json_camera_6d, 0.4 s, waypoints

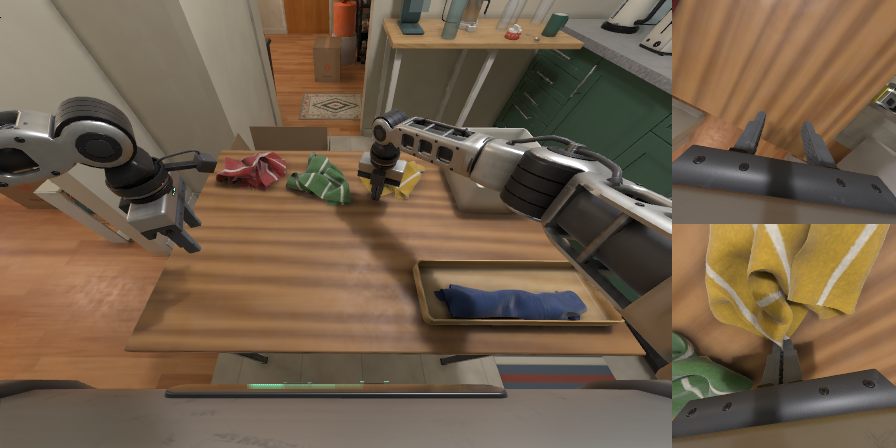R 115 -83 645, 0 58 81, 93 30 -22, 2. L -271 19 424, 0 58 81, 32 77 -55, 50. Base. Head 0 54. Camera 1339, 0 -58 -81
{"right": {"position": [0.115, -0.083, 0.645], "rotation": [0.375, -0.753, 0.541, 0.927, 0.305, -0.218], "gripper": 0.002}, "left": {"position": [-0.271, 0.019, 0.424], "rotation": [0.947, -0.261, 0.190, 0.322, 0.768, -0.553], "gripper": 0.050}, "base": [0.000, 0.000, 0.000], "head": [0.000, 0.948]}

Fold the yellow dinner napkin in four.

{"right": {"position": [0.118, -0.092, 0.622], "rotation": [0.375, -0.751, 0.544, 0.927, 0.303, -0.221], "gripper": 0.000}, "left": {"position": [-0.271, 0.019, 0.425], "rotation": [0.947, -0.260, 0.190, 0.322, 0.768, -0.554], "gripper": 0.050}, "base": [0.000, 0.000, 0.000], "head": [0.001, 0.947]}
